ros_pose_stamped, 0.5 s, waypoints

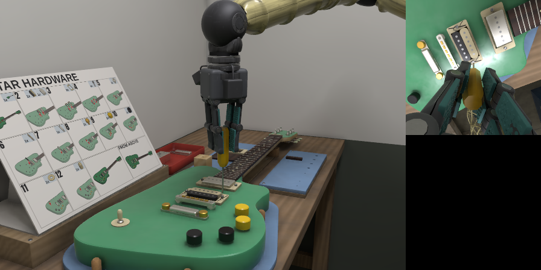R 683 -172 174, 0 0 -100, -73 -68 0, 20. Base. Camera 469 568 379, 32 -92 -24, -94 -33 0
pose: {position: {x: 0.6833, y: -0.1720, z: 0.1738}, orientation: {x: -0.917, y: 0.399, z: 0.001, w: 0.001}}
gripper: {position: 0.0200}
base: {forward: 0.0000, left: 0.0000, turn_left: 0.000}

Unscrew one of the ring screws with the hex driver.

pose: {position: {x: 0.6833, y: -0.1705, z: 0.1743}, orientation: {x: -0.590, y: 0.807, z: -0.002, w: -0.001}}
gripper: {position: 0.0000}
